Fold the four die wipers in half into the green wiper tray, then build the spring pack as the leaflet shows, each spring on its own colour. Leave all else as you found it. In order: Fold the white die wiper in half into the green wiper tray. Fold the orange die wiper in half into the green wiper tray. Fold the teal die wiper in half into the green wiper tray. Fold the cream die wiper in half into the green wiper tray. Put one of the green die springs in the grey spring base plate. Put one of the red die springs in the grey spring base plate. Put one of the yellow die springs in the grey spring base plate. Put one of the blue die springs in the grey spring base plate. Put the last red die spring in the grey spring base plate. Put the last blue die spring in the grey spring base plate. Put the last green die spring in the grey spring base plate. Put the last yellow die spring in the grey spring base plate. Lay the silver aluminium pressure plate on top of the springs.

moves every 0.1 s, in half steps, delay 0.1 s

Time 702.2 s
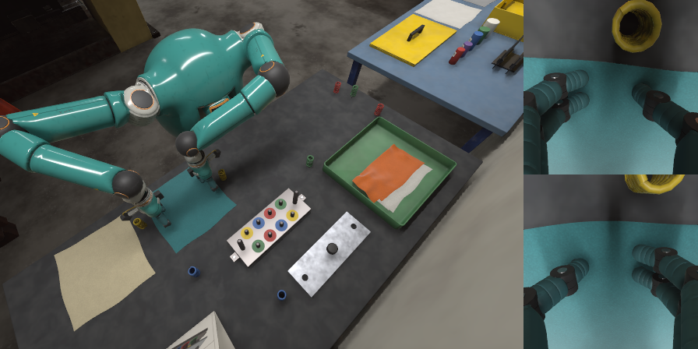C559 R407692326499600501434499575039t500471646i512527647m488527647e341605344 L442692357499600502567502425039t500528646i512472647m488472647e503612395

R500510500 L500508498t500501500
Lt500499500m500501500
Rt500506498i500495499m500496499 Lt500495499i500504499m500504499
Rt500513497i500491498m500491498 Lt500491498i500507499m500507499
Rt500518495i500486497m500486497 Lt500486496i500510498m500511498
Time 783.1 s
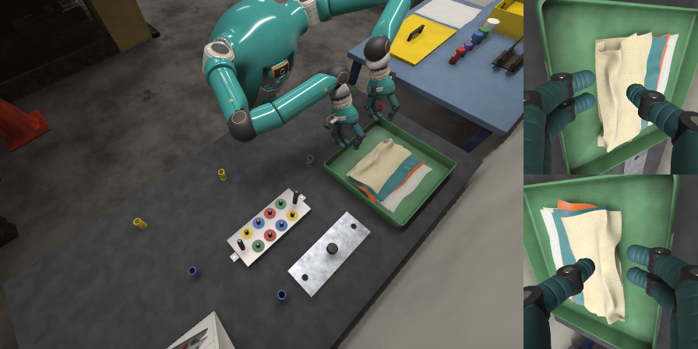C559 R566664378531588464443547567029t500477646i512522647m488523647e482632372 L602664408531588464557453433029t500523646i512477647m488478647e614600497

hold
hold
hold
hold
hold
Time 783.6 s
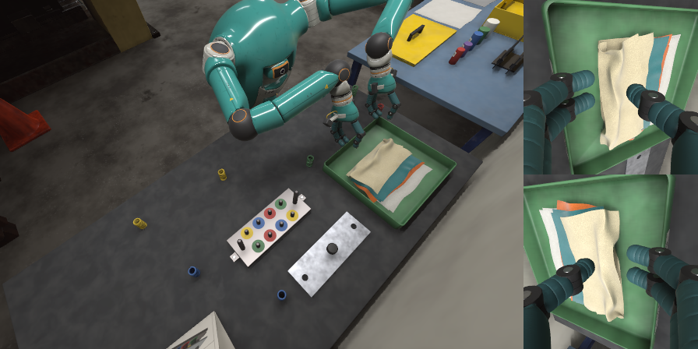C559 R567664378531588464443547567029t500477646i512522647m488523647e482632372 L602664408531588465557453433029t500523646i512477647m488478647e614600497

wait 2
L505502495t500499500i500501500m500501500
L512504487502500502500t500496500i500504500m500504500
L519510478504498504500t500493498i500506498m500505498
L523512473504498504500t500497500i500504500m500503500
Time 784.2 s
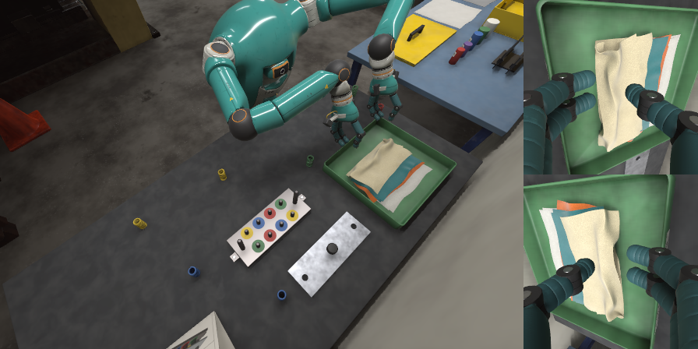C559 R567664378531588464443547567029t500477646i512522647m488523647e482632372 L605665405529590466559456432020t500519645i512481646m488481646e614602495

L526516469504500504500t500496500i500505500m500504500
L528520467505500505500t500497501
L526524467505498505500t500496500i500505500m500504500
L524526469505498505500t500496500i500505500m500504500
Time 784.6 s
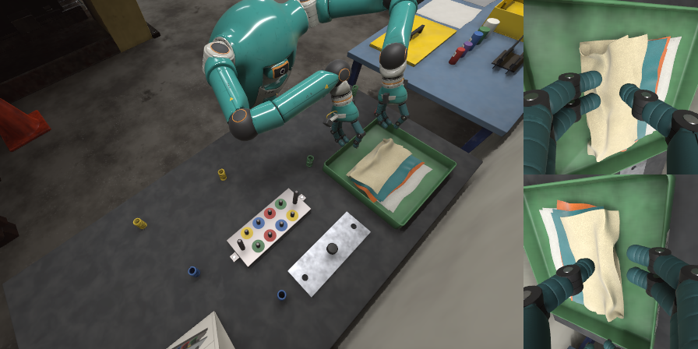C559 R567664378531588464443547567029t500477646i512522647m488523647e482632372 L611670398526592470561461431013t500515645i512486647m488485646e612606489

L523528473505500505500t500495500i500505500m500504500
L521530474504500504500i500505500m500504500
L521530476504500504500t500496500i500505500m500505500
L523532478t500495500i500505500
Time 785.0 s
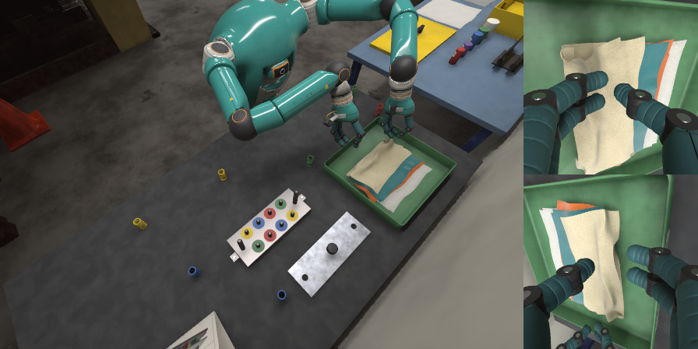C559 R567664378531588464443547567029t500477646i512522647m488523647e482632372 L615676393522594474562465430004t500511645i512491647m488489646e610612482

L518532480502500500500i500505500m500505500
L514534484502500500500t500496500m500505500
L512526487502500502500m500505500
L507520491t500493497i500506498m500505498
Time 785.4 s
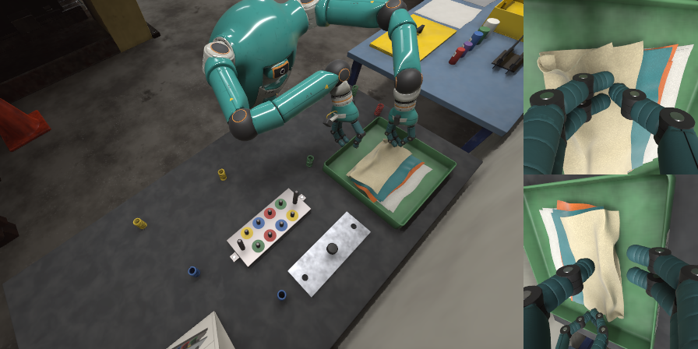C559 R567664378531588464443547567029t500477646i512522647m488523647e482632372 L618683389521595475562467429000t500506645i512495647m488494647e609617478

L503516494t500483491i500514493m500512494
L500516498t500475484i500521488m500519489
L500516500t500474482i500522487m500520488
L500514500t500476484m500519489
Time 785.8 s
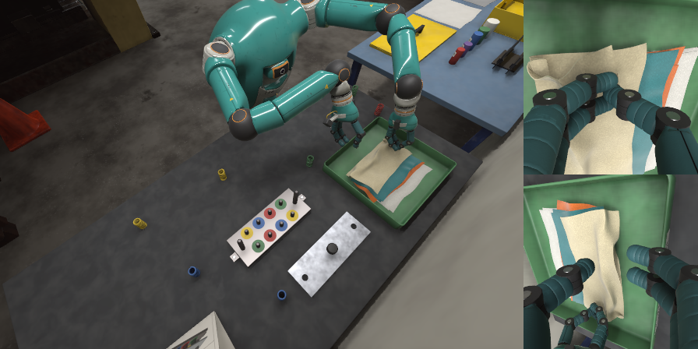C559 R567664378531588464443547567029t500477646i512522647m488523647e482632372 L619687388521595475562467429000t500500642i512499645m488498644e608619477

L500512500t500478485i500519489m500518490
L502508500
hold
L502500496i500519489
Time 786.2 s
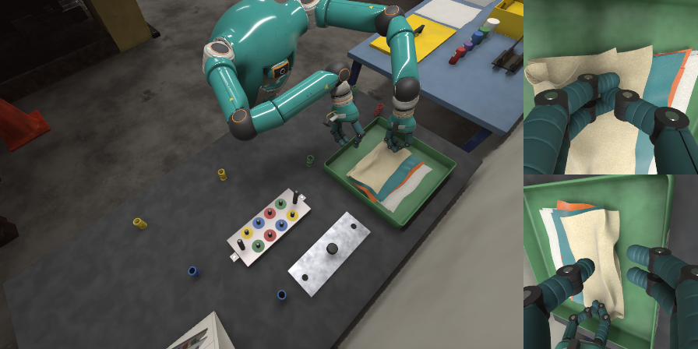C559 R567664378531588465443547567029t500477646i512522647m488523647e482632372 L619688388521595475562467429000t500500642i512500645m488498644e608620477

L505498493
L507498491
L509500491
L509500491
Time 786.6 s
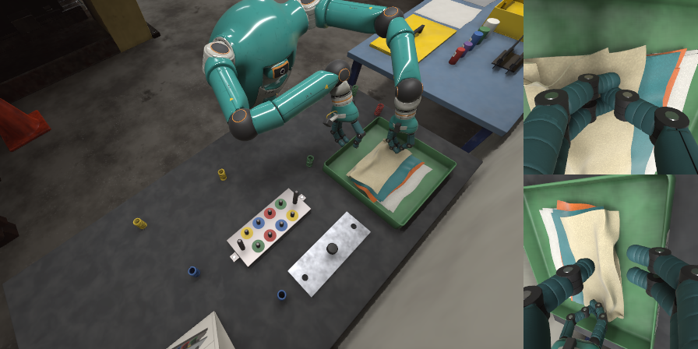C559 R567664378531588464443547567029t500477646i512522647m488523647e482632372 L620688387521595475562467429000t500500642i512500645m488498644e607621475

L509498489i500518489
L507498491m500517490
L505500493
L505500495
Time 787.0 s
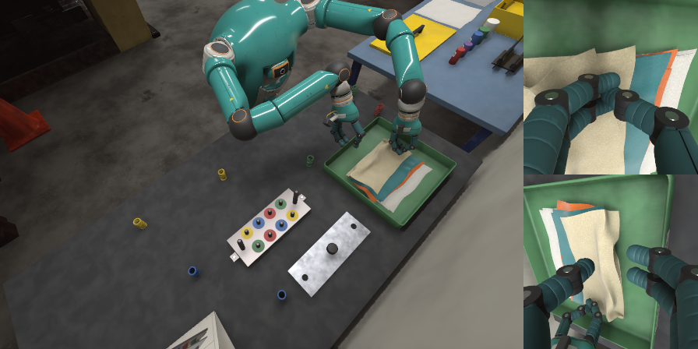C559 R567664378531588464443547567029t500477646i512522647m488523647e482632372 L622688385521595475562468429000t500500642i512500645m488498644e606622473

hold
hold
hold
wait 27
L493500505
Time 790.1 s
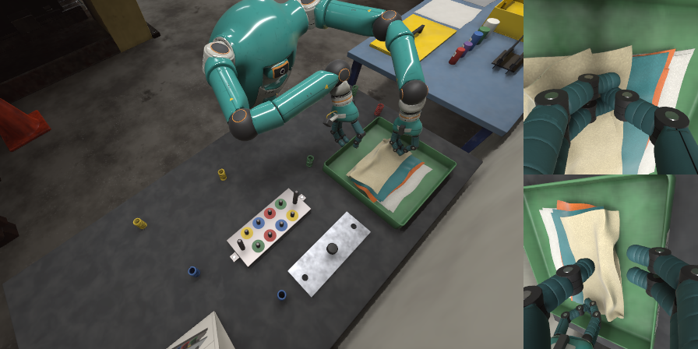C559 R567664378531588464443547567029t500477646i512522647m488523647e482632372 L622688384521595475562467429000t500500642i512500645m488498644e606622473

L488500513
L488498515
L488498515
L488498513
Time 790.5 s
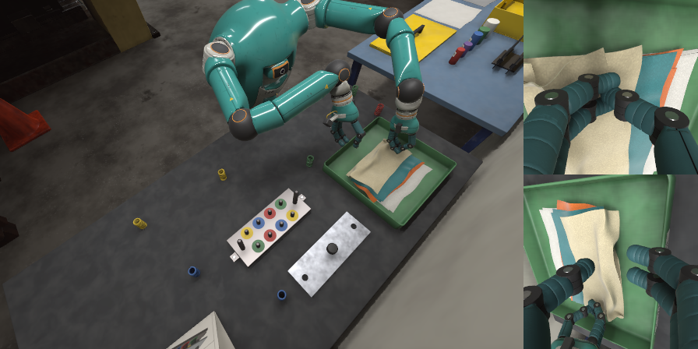C559 R567664378531588465443547567029t500477646i512522647m488523647e482632372 L620687387521594475562467429000t500500642i512500645m488498644e608620476

L489500511
L491506509
L496510504
L500510500i500519489e498498498
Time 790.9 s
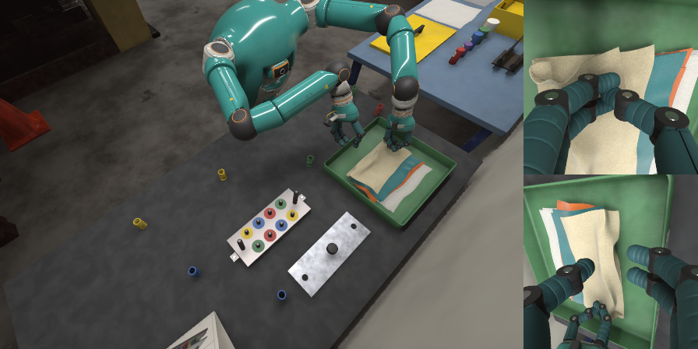C559 R567664378531588465443547567029t500477646i512522647m488523647e482632372 L618688389521594475562467429000t500500642i512500645m488498644e609620477

L500508500
L500504498
L502502496
L505502495
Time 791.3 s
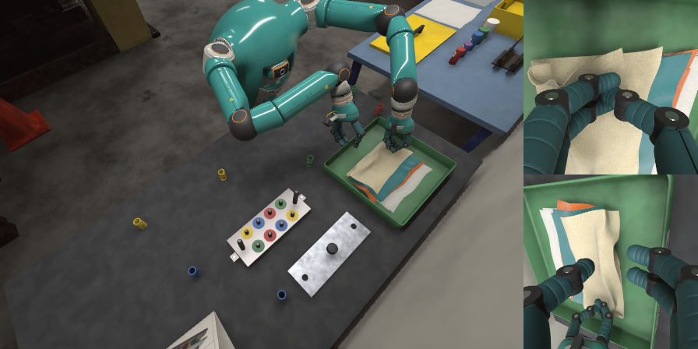C559 R567664378531588464443547567029t500477646i512522647m488523647e482632372 L618689389521595475562467429000t500500642i512500645m488498644e608620477

L507500493
L509500489i500518489
L509500489
L507500489
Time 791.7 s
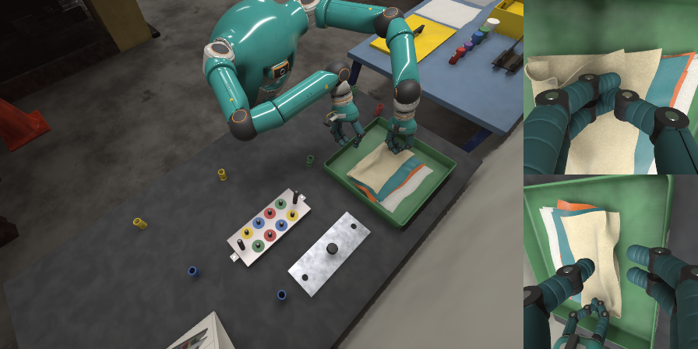C559 R567664378531588464443547567029t500477646i512522647m488523647e482632372 L620689387521595475563468429000t500499642i512500645m488498644e607621475

L507498491
L507498493
L505500495
hold
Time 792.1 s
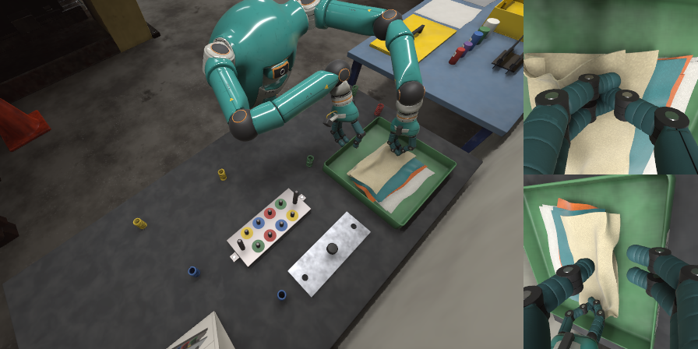C559 R567664378531588464443547567029t500477646i512522647m488523647e482632372 L622689385521595475563468429000t500499642i512500645m488498644e606622473

hold
hold
L502496500
L502494498
hold
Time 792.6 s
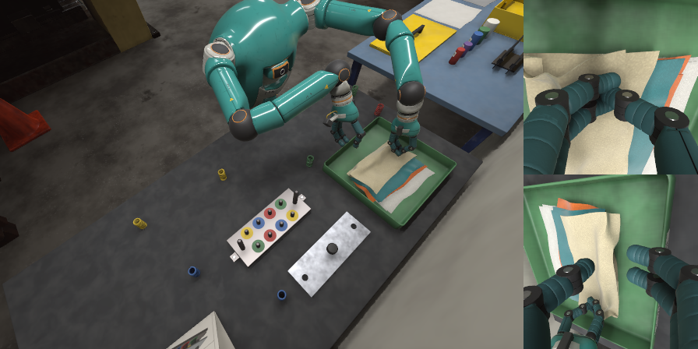C559 R567664378531588464443547567029t500477646i512522647m488523647e482632372 L622689385521595475562467429000t500499642i512500645m488498644e606621473

L500500496
L505500495
L507500493
L507500493
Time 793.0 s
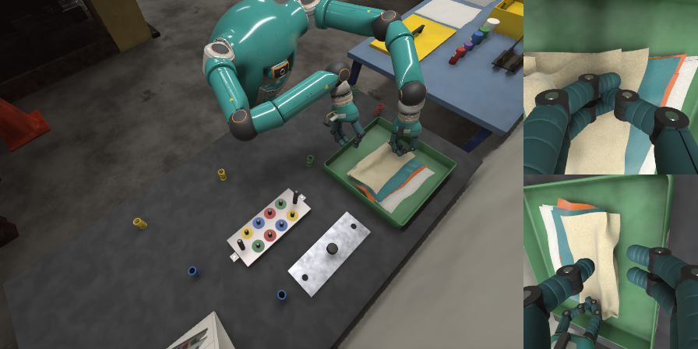C559 R567664378531588464443547567029t500477646i512522647m488523647e482632372 L623688383521595475562467429000t500499642i512500645m488498644e605622472

L507500493
L505500495
L502500496
hold
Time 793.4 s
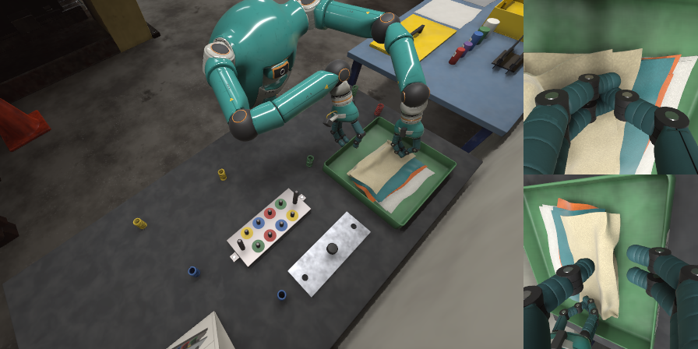C559 R567664378531588464443547567029t500477646i512522647m488523647e482632372 L624688382521595475562468429000t500499642i512500645m488498644e604623471

L502500498
hold
L500500500
hold
hold
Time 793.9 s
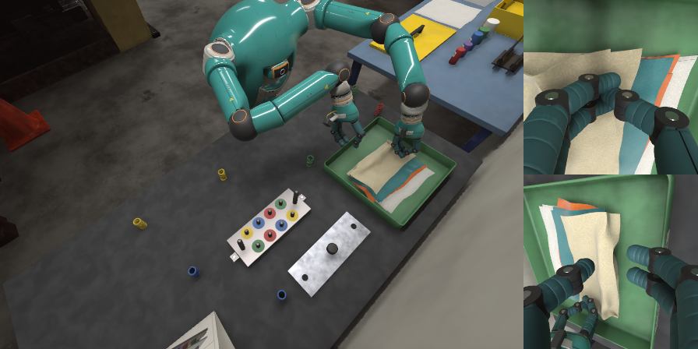C559 R567664378531588464443547567029t500477646i512522647m488523647e482632372 L624688382521595475562467429000t500499642i512500645m488498644e604623471

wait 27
L498492500504500502500
L496484502505500505500
L494482501505500505500t500486491i500512493m500511494
L493484505505500505500t500499499i500500499m500501499
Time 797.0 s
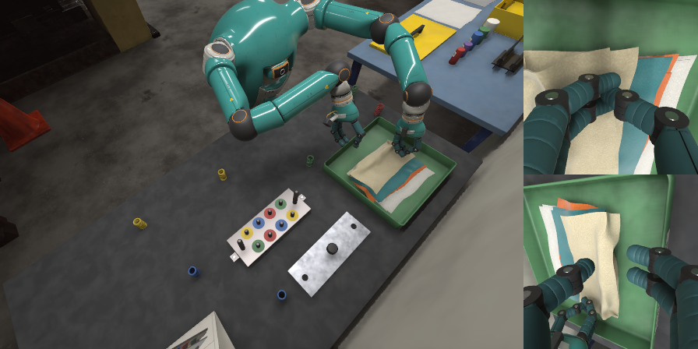C559 R567664378531588464443547567029t500477646i512522647m488523647e482632372 L623686383519596478563471428000t500500642i512500645m488498644e603622469

L493482507507500507500t500514503i500487502m500489502
L493480511511500509500t500510503i500492502m500493502
L488484515513500510500t500517503i500485502m500487502
L486490518513500510500t500506501i500494501m500495501
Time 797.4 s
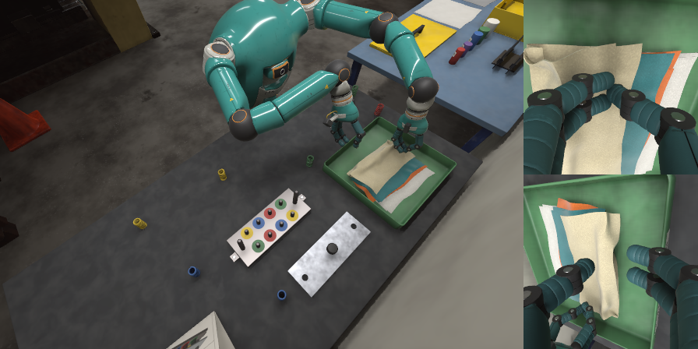C559 R567664378531588464443547567029t500477646i512522647m488523647e482632372 L621682385513598484565479427001t500509645i512492646m488491646e601621468

L484498518511500509500t500511500i500488500m500489500
L484504518511500509500t500503500i500497500m500497500
L486508516509500507500t500510500i500490500m500490500
L490510513505500505500t500503500i500497500m500496500
